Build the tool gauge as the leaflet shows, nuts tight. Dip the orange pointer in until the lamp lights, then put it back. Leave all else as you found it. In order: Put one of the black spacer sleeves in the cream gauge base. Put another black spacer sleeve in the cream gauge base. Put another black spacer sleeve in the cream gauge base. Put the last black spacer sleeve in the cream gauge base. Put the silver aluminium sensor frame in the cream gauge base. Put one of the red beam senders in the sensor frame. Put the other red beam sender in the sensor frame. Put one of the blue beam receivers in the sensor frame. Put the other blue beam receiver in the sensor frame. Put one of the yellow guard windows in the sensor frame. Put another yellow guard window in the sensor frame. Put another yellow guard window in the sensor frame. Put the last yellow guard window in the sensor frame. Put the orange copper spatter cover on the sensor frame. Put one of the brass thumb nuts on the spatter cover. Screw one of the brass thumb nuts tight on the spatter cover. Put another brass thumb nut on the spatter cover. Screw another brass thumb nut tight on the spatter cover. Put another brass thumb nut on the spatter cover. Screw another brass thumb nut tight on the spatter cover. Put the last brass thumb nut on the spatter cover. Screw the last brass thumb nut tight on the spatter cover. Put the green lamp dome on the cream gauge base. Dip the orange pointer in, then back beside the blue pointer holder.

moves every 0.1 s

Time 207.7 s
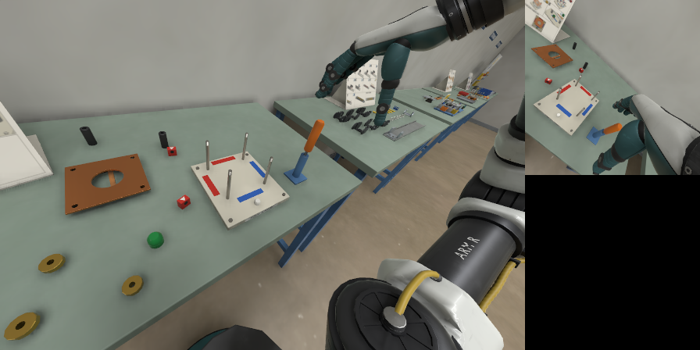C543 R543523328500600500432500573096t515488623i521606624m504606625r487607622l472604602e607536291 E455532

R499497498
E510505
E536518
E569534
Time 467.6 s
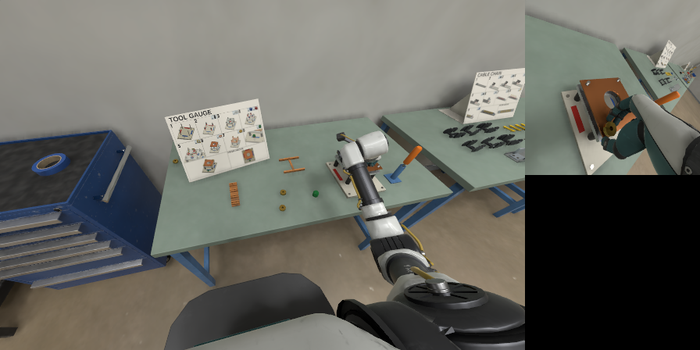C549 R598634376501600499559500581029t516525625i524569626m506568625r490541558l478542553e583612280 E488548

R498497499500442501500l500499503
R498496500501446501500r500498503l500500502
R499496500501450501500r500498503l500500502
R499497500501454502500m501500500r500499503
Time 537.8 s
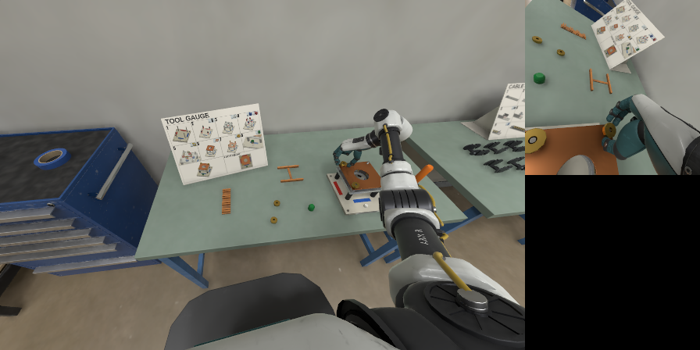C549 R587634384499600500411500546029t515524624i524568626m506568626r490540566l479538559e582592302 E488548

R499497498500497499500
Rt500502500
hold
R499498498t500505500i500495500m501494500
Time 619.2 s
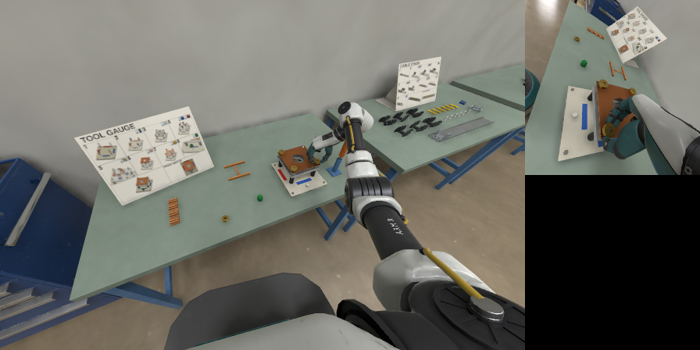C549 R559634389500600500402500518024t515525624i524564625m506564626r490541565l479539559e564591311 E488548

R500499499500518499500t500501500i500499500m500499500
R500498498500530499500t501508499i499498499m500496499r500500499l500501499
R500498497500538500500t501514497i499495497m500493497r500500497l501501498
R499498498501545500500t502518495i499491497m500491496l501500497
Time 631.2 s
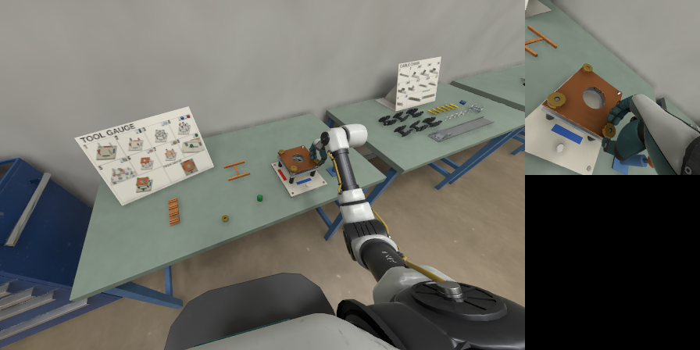C549 R559634389501600500466500594031t514524624i524570625m506569625r490540566l479539560e565613292 E488548

hold
hold
hold
hold
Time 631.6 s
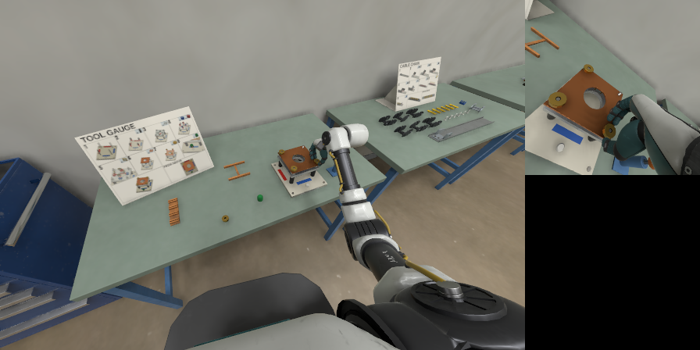C549 R559634389500600500466500594031t514524624i524570625m506569625r490540566l479539560e566613292 E488548

R500499499
R500499499
hold
hold
R499499499t501503500i500496500m500496500
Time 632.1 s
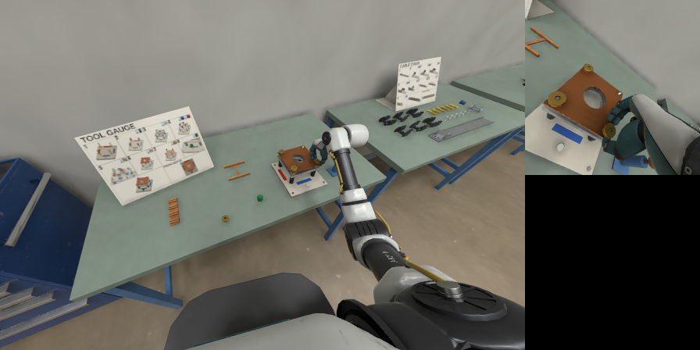C549 R559634389500600500466500594030t514524624i524569625m506569625r490540566l479539560e566613292 E488548

R499500499501501500500
R499500499501502500500t501503500i500496500m500495500
R499499499500502500500t500503500i500496500m500495500
R499498499500503500500t500498500i500496500m500495500
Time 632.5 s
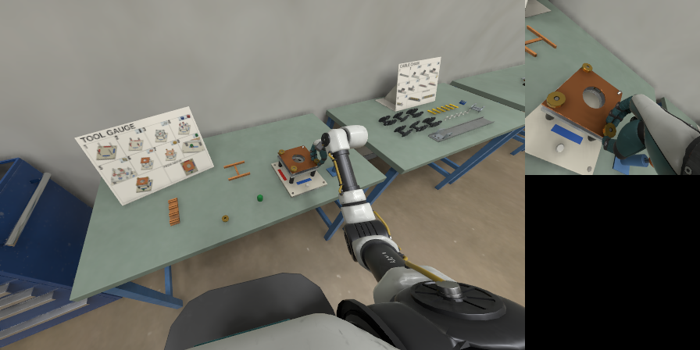C549 R559635389500600500468500595023t515526624i524564625m507564626r490540566l479539560e566613292 E488548

R499498499500506500500i500496500m500501500
R499498498500518500500t501505499i500498499m500497498
R499498498500531500500t502520495i499492497m499490496r500500498l500500498
R499499498500539500500t503527492i498489496m499487495r500500497
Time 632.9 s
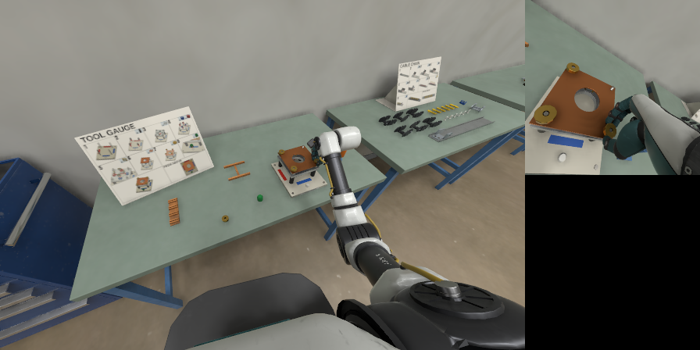C549 R559635389499600500491500600021t514527624i524562625m506564625r490540566l479539559e561616291 E488548

R499498499500539499500t504524492m499486494r500500497l501500497
R500498499500525499500t505526491i498489496m499483493r500500497
R501498499500511499500t508529489i497488495m499481491r500500497l501501497
Rt510532487i497486495m499480491r500500497
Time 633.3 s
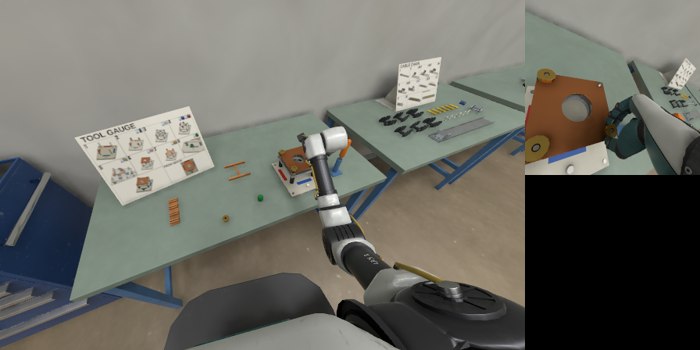C549 R559635389500600500528500596018t511529623i524560624m506564625r490540561l479540555e552618291 E488548

Rr500500497l500500498
Rr500501497l500500498
Rt505517495i498493497m500490496r500500499l500500499
R501497498t499500500i500500499m501500500r500500502l500500501
R501496498t500498500i500502500m500502500
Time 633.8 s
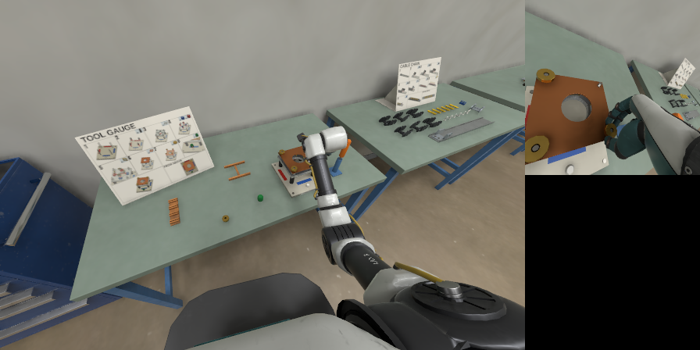C549 R559635389500600500528500596019t511529624i524561624m506564626r490540559l479540553e552618292 E488548

Rt500496500i500504500m500504500
R500491499t501493500i500508500m500507499r500500502l501500502
R499483499t503494500i499509500l500500502
R498477499t503497501r500500503l500499502
